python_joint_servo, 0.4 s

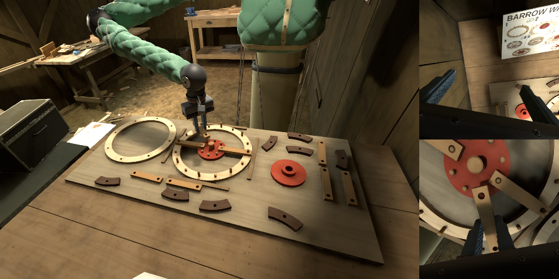R joints 71 52 -101 126 -117 77 28, 549 -181 66, 0 0 -100, 78 -63 0, 21. L joints 120 -23 128 82 66 63 119, 947 375 431, 20 2 -98, -24 -97 -7, 110. Torso joints 871. Camera 1092 141 531, -68 -36 -64, -40 91 -9
right.servo_j([1.232, 0.901, -1.767, 2.201, -2.036, 1.336, 0.485])
right.gripper.move(0.021)
left.servo_j([2.099, -0.394, 2.238, 1.423, 1.146, 1.093, 2.070])
left.gripper.move(0.110)
torso.move(0.871)

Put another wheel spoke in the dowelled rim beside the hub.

right.servo_j([1.227, 0.897, -1.778, 2.190, -2.046, 1.324, 0.484])
right.gripper.move(0.000)
